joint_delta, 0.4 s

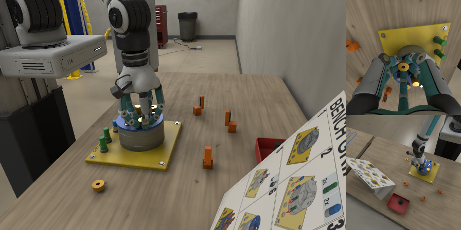R joints 27 22 126 2 32 -149, 434 -185 102, 1 2 -100, -50 87 1, 24, tips 0 -20 148, 19 -6 146, 11 16 147, -12 17 147, -19 -6 147. Torso joints 755. Base. Camera 626 -697 392, -19 87 -46, 98 20 -4

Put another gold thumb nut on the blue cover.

R500501500501500499513t500493499i508498500m504505499r496505500l494498500
